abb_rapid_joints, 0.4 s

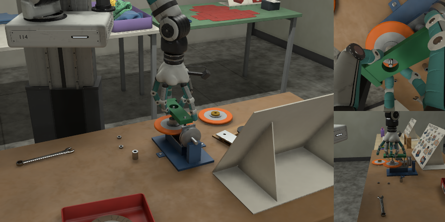R joints -57 40 106 2 36 123, 329 432 127, -4 -2 -100, 38 -92 0, 40, tips 0 -30 146, 89 -31 145, 17 22 145, -16 22 145, -88 -29 145. Torso joints 861. Camera 1439 381 664, -89 3 -45, 3 100 1
MoveAbsJ [-57.3,40.0,106.1,2.5,35.7,122.7], vmax, fine, tool0;
g_MoveTo 40.3;
Set_thumb [0.0,-29.5,145.7];
Set_index [89.2,-31.3,144.7];
Set_middle [16.7,22.1,145.4];
Set_ring [-16.0,22.0,144.7];
Set_little [-88.5,-29.0,145.1];
Set_torso [861.1];

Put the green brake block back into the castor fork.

MoveAbsJ [-57.0,40.9,104.9,3.6,37.1,121.3], vmax, fine, tool0;
g_MoveTo 25.3;
Set_thumb [0.0,-3.4,131.7];
Set_index [89.1,-28.6,144.7];
Set_middle [20.2,0.1,137.1];
Set_ring [-14.9,3.0,136.5];
Set_little [-88.5,-29.1,145.0];
